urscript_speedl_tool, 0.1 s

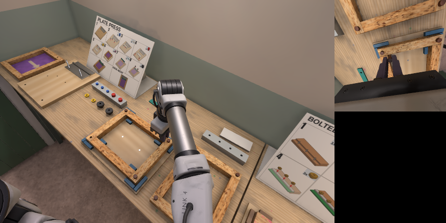R 34 536 355, 0 100 0, -62 0 -79, 13. Base. Camera 644, 6 74 67, 100 -8 0

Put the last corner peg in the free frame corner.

speedl(in_tool([-0.168, 0.101, 0.003, 0.00, 0.00, 0.00]), a=5)
rq_move(254)
set_base([0.000, 0.000, 0.00])
